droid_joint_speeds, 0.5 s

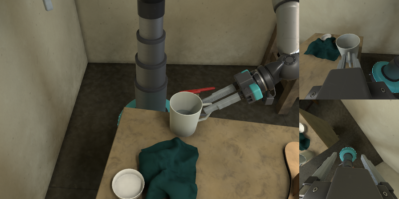R joints 103 16 -85 89 102 -98 74, 401 13 1177, 0 0 -100, 0 -100 0, 80. L joints 119 142 -135 93 131 -62 -102, 187 422 944, 72 -49 -50, -57 -82 -1, 19. Torso joints 354. Camera 634 668 1473, -47 -51 -72, -73 68 0

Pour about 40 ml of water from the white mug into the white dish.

[0.00, 0.00, 0.00, 0.00, 0.00, 0.00, 0.00, 0.00, -0.01, -0.02, -0.01, -0.01, 0.03, 0.00, -0.02, 1.00, 0.000]
